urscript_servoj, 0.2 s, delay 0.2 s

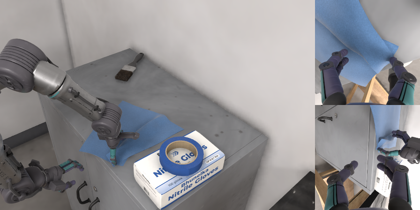R joints 136 -12 33 130 -15 40 -16, 283 66 51, 42 66 -62, 34 52 78, 30, tips 0 -21 96, 8 20 97, -8 20 97. L joints 130 -22 -10 96 5 -38 96, 362 189 25, 0 33 -94, 0 -94 -33, 66, tips 0 41 95, 8 -36 97, -8 -36 97. Torso joints 336. Camera 533 -398 662, -8 78 -62, 99 10 1
servoj([2.3669, -0.2109, 0.5757, 2.2680, -0.2532, 0.7034, -0.2839]) # right
rq_move(162) # right
set_thumb([0.000, -0.021, 0.096]) # right
set_index([0.008, 0.020, 0.097]) # right
set_middle([-0.008, 0.020, 0.097]) # right
servoj([2.2739, -0.3891, -0.1760, 1.6747, 0.0861, -0.6570, 1.6750]) # left
rq_move(53) # left
set_thumb([0.000, 0.041, 0.095]) # left
set_index([0.008, -0.036, 0.097]) # left
set_middle([-0.008, -0.036, 0.097]) # left
set_torso([0.336])

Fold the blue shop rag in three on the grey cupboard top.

servoj([2.1218, -0.2237, 0.6889, 2.1191, -0.2004, 0.7016, -0.5627]) # right
rq_move(163) # right
servoj([2.2669, -0.3816, -0.1658, 1.6701, 0.0428, -0.6574, 1.7145]) # left
rq_move(63) # left
set_thumb([0.000, 0.038, 0.096]) # left
set_torso([0.335])
